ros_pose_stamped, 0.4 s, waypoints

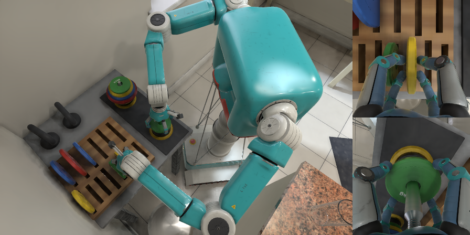R 386 66 821, -1 1 -100, 95 30 0, 88, tips 0 -48 123, 53 0 123, 0 53 123, -48 0 123. L 544 229 834, 34 -37 -87, -11 -93 35, 27, tips 0 21 123, 21 0 123, 0 -20 123, -21 0 123. Base. Camera 382 499 1670, -7 -47 -88, -99 11 2
right_pose: {position: {x: 0.3859, y: 0.0656, z: 0.8208}, orientation: {x: -0.590, y: -0.808, z: -0.002, w: 0.005}}
right_gripper: {position: 0.0876}
right_thumb: {thumb_x: 0.0000, thumb_y: -0.0484, thumb_z: 0.1231}
right_index: {index_x: 0.0528, index_y: 0.0000, index_z: 0.1233}
right_middle: {middle_x: 0.0000, middle_y: 0.0526, middle_z: 0.1234}
right_ring: {ring_x: -0.0482, ring_y: 0.0000, ring_z: 0.1233}
left_pose: {position: {x: 0.5444, y: 0.2292, z: 0.8337}, orientation: {x: 0.966, y: -0.024, z: 0.179, w: 0.186}}
left_gripper: {position: 0.0273}
left_thumb: {thumb_x: 0.0000, thumb_y: 0.0206, thumb_z: 0.1227}
left_index: {index_x: 0.0208, index_y: 0.0000, index_z: 0.1229}
left_middle: {middle_x: 0.0000, middle_y: -0.0200, middle_z: 0.1231}
left_ring: {ring_x: -0.0205, ring_y: 0.0000, ring_z: 0.1233}
base: {forward: 0.0000, left: 0.0000, turn_left: 0.000}

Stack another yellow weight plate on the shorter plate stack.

right_pose: {position: {x: 0.3858, y: 0.0656, z: 0.8226}, orientation: {x: -0.590, y: -0.808, z: -0.003, w: 0.005}}
right_gripper: {position: 0.1091}
right_thumb: {thumb_x: 0.0000, thumb_y: -0.0626, thumb_z: 0.1231}
right_index: {index_x: 0.0655, index_y: 0.0000, index_z: 0.1233}
right_middle: {middle_x: 0.0000, middle_y: 0.0654, middle_z: 0.1234}
right_ring: {ring_x: -0.0620, ring_y: 0.0000, ring_z: 0.1232}
left_pose: {position: {x: 0.5441, y: 0.2292, z: 0.8335}, orientation: {x: 0.966, y: -0.024, z: 0.179, w: 0.186}}
left_gripper: {position: 0.0204}
left_thumb: {thumb_x: 0.0000, thumb_y: 0.0173, thumb_z: 0.1234}
left_index: {index_x: 0.0145, index_y: 0.0000, index_z: 0.1235}
left_middle: {middle_x: 0.0000, middle_y: -0.0178, middle_z: 0.1233}
left_ring: {ring_x: -0.0185, ring_y: 0.0000, ring_z: 0.1233}
